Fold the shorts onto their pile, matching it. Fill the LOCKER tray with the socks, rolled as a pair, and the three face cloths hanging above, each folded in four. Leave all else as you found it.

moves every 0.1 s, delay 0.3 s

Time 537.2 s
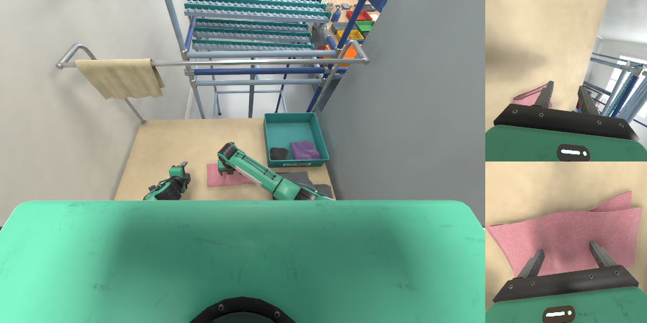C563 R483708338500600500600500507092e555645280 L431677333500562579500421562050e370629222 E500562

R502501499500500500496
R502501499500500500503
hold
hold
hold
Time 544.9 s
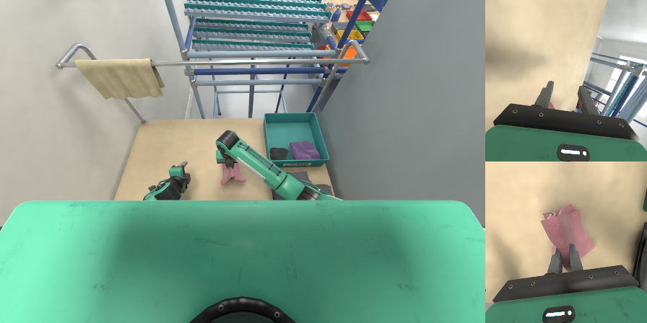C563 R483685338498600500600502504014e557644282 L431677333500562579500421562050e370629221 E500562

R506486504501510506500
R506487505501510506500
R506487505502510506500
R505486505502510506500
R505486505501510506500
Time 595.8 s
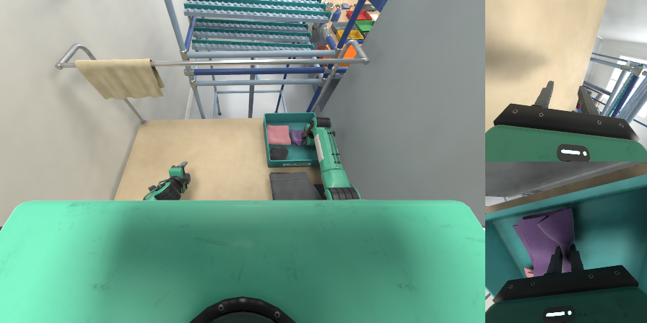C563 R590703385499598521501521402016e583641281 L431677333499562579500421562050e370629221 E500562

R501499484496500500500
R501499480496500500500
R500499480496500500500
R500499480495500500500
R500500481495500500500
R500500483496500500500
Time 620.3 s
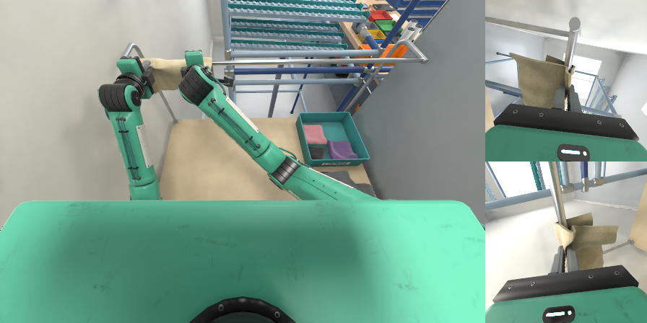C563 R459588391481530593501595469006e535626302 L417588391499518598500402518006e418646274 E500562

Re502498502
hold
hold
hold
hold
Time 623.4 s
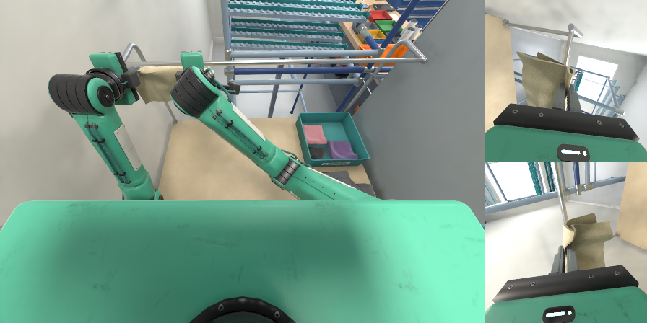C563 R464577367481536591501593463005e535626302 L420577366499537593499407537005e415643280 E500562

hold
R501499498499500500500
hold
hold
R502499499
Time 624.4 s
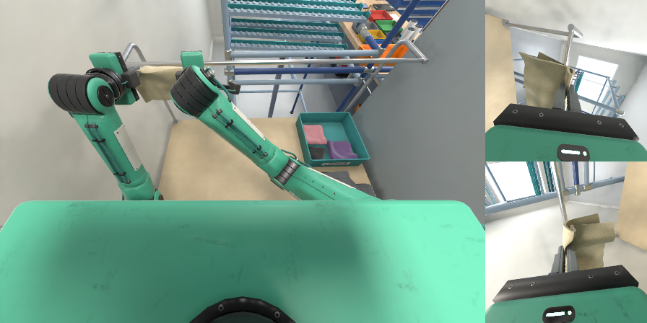C563 R464577366481537591501593463005e535626301 L420577366499537593499407537005e415643280 E500562

hold
hold
hold
hold
hold
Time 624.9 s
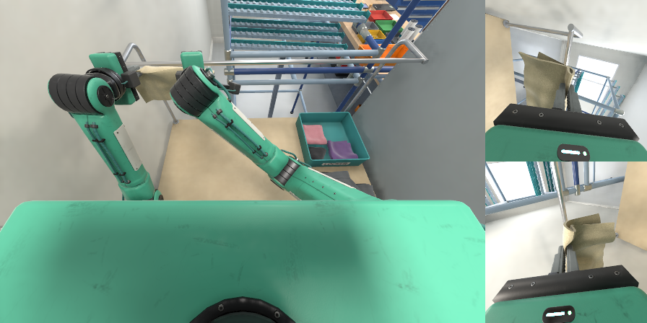C563 R464577366481537591501593463005e535626301 L420577366499537593499407537005e415643280 E500562

hold
hold
B500498500
B500490500
B501476500
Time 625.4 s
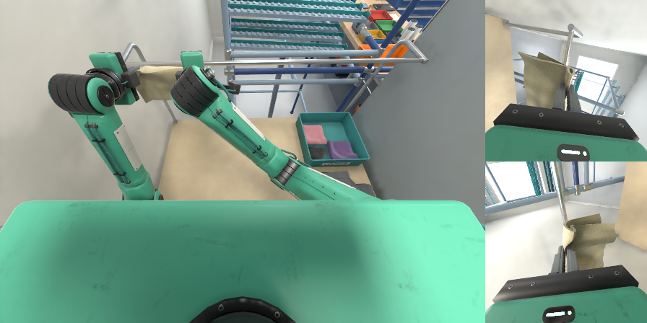C563 R464577366481537591501593463005e535626301 L420577366499537593499407537005e415643280 E500562

B502462500
R509498499500500501500 L509497499499500501500 B502451500
B502444500
B503440500
R497499498 B503440500
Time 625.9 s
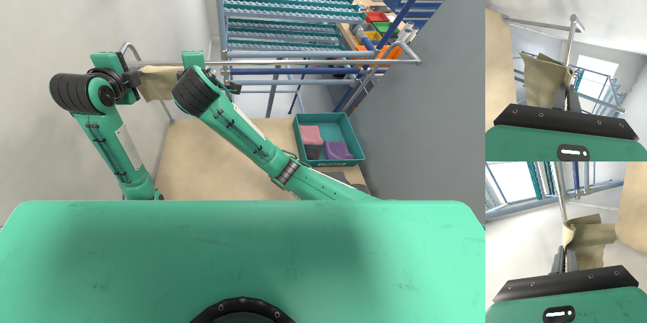C563 R466577367482537591501593463005e539626302 L422578366499537593499407537005e418642281 E500562

B502443500
B502450500
B502460500
B501472500
B500486500
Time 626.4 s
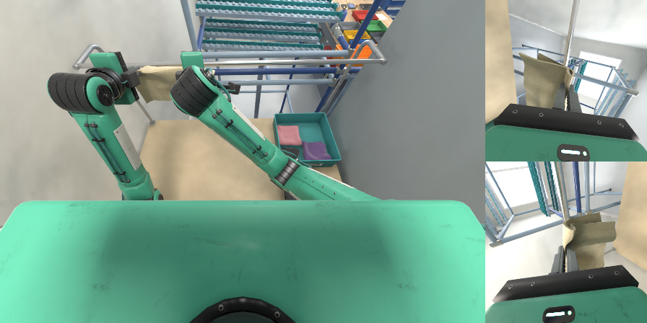C563 R464577366481537591500593463005e537626301 L420577366499537593500407537005e417642280 E500562

hold
hold
hold
hold
hold
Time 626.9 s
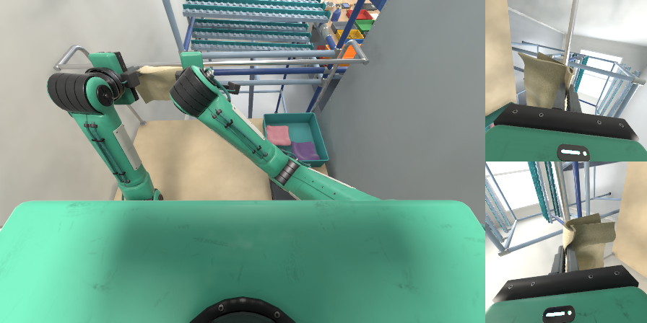C563 R464577366481537591500593463005e533626301 L420577366499537593500407537005e412642280 E500562

hold
hold
hold
hold
hold
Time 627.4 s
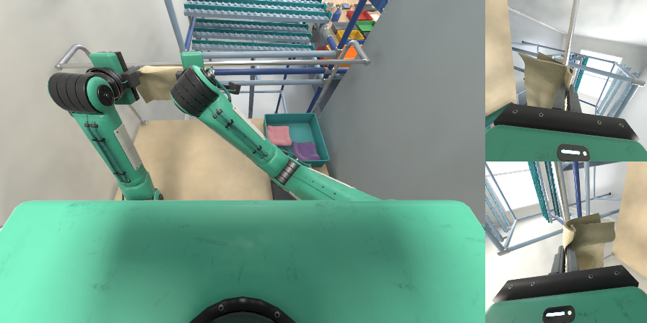C563 R464577366481537591500593463005e535626301 L420577366499537593500407537005e414642281 E500562

hold
hold
hold
R502502499 L502501499
R506514499 L506514499
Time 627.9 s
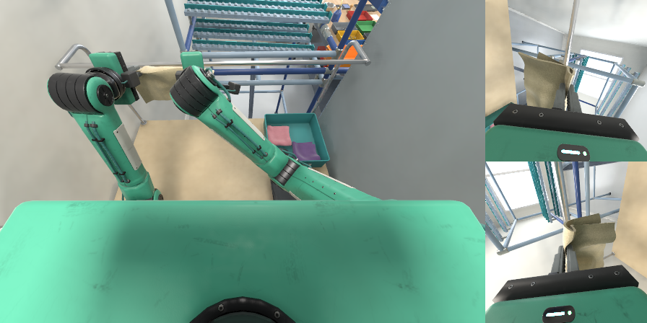C563 R464577366481537591501593463005e535626301 L420577366499537593500407537005e415642281 E500562

R511528500499500500500 L511528499499500500500
R514535500e524519486 L514535499e513517466
R515535500e526517486 L514535499e515515465
R514536500499500500500e525516485 L513535500499500500500e513513467
R513537500e523516483 L513535500e511510469
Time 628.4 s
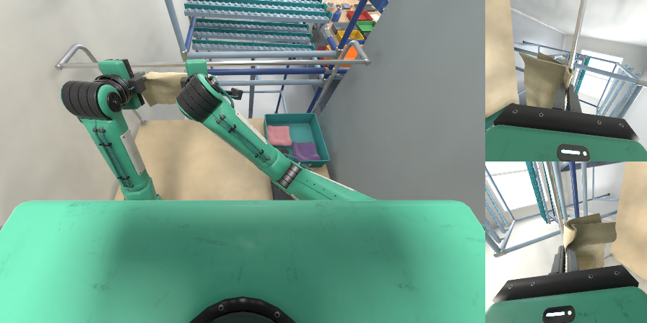C563 R467584367481537591501593462005e539630298 L422584366499538592499408538005e416645274 E500562

R512537500499500500500e523515483 L513536500499500500500e511509470
R513536500e522513483 L513535500499500500500e511507471
R513536499499500500500e522512484 L513535500e511506473
R513535499e521510484 L513535499499500500500e511505474
R513535500499500500500e520509485 L513536499e511504476
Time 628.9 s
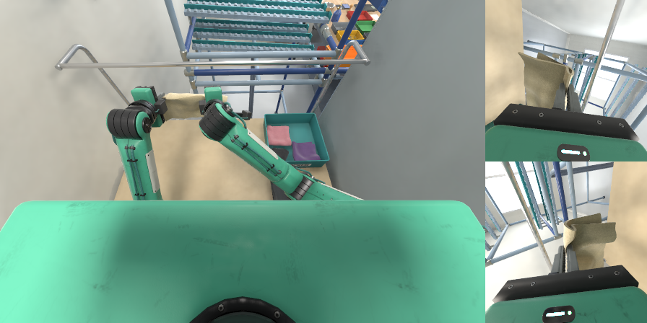C563 R473604367481538591501592461005e552639290 L429603367499539592500408539005e423652256 E500562

R513535501e520508485 L513535499499500500500e511502477
R513536501499500500500e519507485 L513536500e510502479
R513536500e518506485 L513536500e511501481
R513535500e517505486 L512536500e511501482
R512535500e516504486 L512535500e510500484
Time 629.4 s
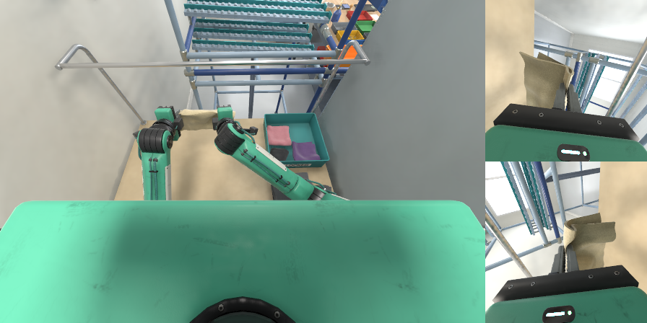C563 R479621368481539590500592460005e563644281 L435621367499540592499408540005e428655242 E500562

R512535500e515504487 L512535500e510500486
R513536501e513504487 L512535500e511500488
R512535501e512503488 L512535500e511499490
R512535501e511502489 L512535500e512499492
R512536500e506504485 L512535501e512499494
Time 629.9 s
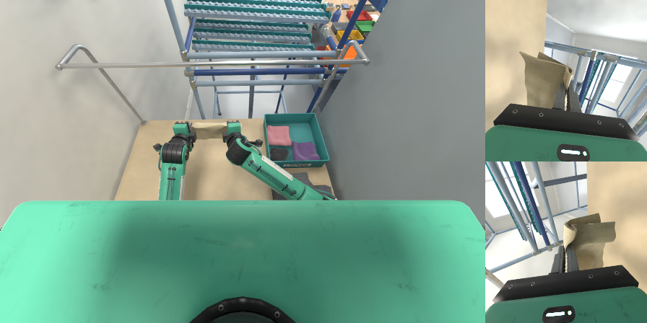C563 R486643369482540590500591460005e572647273 L442643368499540591499409540005e434655232 E500562

R512535500e497508476 L512536501e512500497
R512535500e489510470 L511536501e512499498
R511533500e490508475 L510533500e512499499
R507520500 L507520500
hold
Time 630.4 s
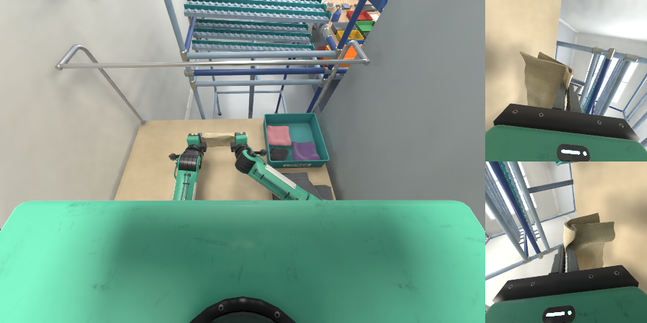C563 R492663370481540590501591459005e575650263 L448663369499540591499409540005e440654227 E500562

hold
R500499499
hold
R500499498
hold
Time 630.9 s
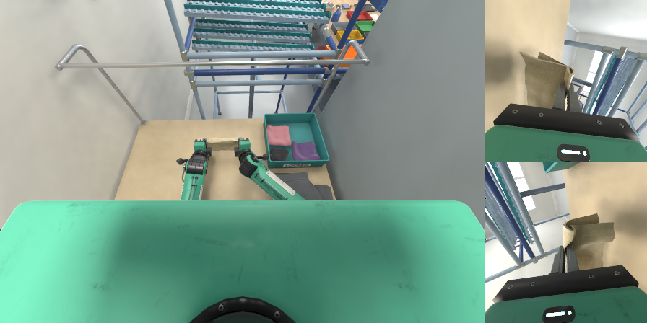C563 R495672370481540590500591460005e573652257 L451672370499540591499409540005e444654227 E500562

R500499499
hold
hold
hold
hold
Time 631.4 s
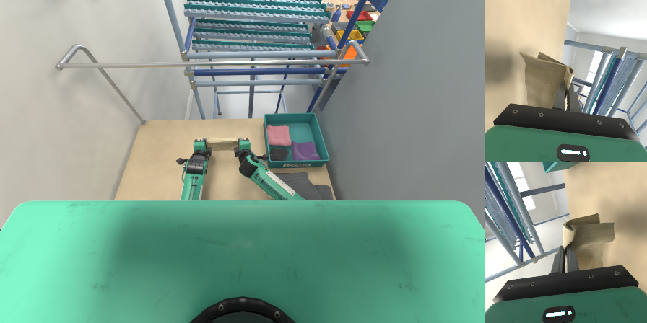C563 R495672370482540590500591460005e573652256 L451672370499541591499409541005e444654227 E500562

hold
R500516472498500500500e496506471 L500517472498500500500
R501534445496500500500e494509443 L500534444496500500500
R501540431494500500500e498506439 L501538431494500500500
R501539434492500500500e503500451 L502537434491500500500
R501538447489500500500e504498466 L502537447489500500500
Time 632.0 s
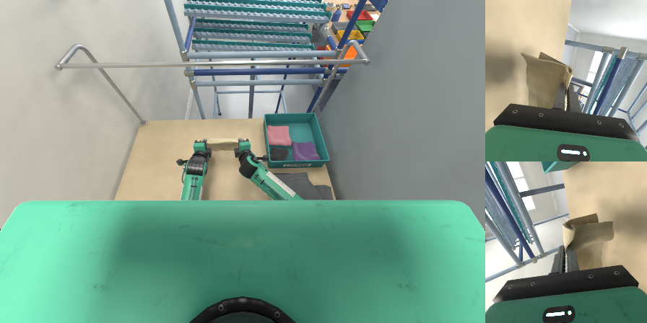C563 R495675366481541589500591458005e572653251 L451675365499542591499409542005e444654222 E500562

R501535459488500500500e504498477 L501534460489500500500
R501529469489500499500e504499487 L501529470489500500500
R501524476490500499500e503499493 L501524476489500500500
R500519482491500500500e502500497 L501519482491500499500
R500515487492500500500e501500500 L501515486493500499500
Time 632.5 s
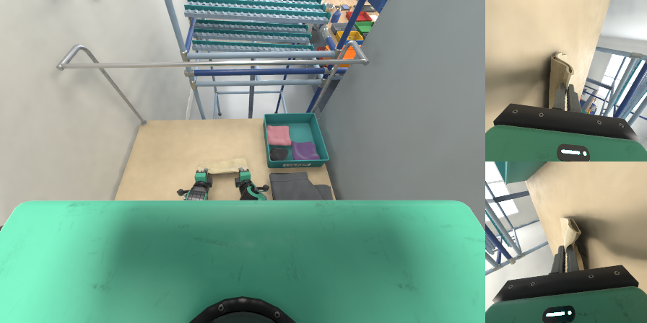C563 R495694339481553583500584446005e573654229 L451694338499554584500416554005e445647200 E500562

R501511491e501500500 L501511491495500500500
R501506495e500500499 L500507495
Re500500499
R500500499
hold
